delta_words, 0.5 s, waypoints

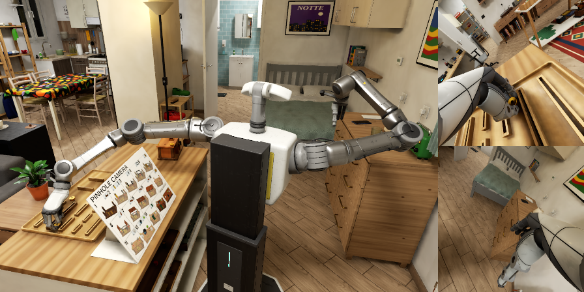R 609 481 1350, 0 100 0, 49 0 87, 104, tips 9 -10 133, 25 112 135, 7 113 135, -11 113 131. L -680 785 901, 0 100 0, 14 0 99, 16, tips 16 -34 134, 26 -66 136, 6 -66 135, -11 -44 68. Base. Camera 808, 0 42 91, 100 0 0

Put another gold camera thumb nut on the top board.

R right 0 tipaway 0 L up 80 away 1 close 15t502482495i498511496m500509496r500499494 B500500500
